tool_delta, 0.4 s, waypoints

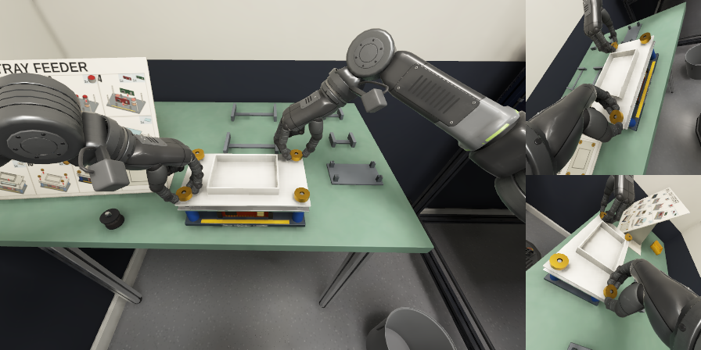R 77 319 377, 1 100 0, -100 1 3, 22, tips 14 29 124, 24 67 125, 6 66 125, -10 40 59, -21 40 53. L -152 320 263, -1 100 0, -69 -1 -73, 22, tips 15 -28 124, 24 -66 126, 7 -65 125, -9 -40 59, -21 -40 53. Base. Head 1 35. Camera 422, 0 72 69, 100 0 0

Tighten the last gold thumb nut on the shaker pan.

R501499500499501587485t503510498i499495499m499494498r500501498l500501499 L500500499500500587485t501490498i499507498m500504498r499499498l500498498 B500500500
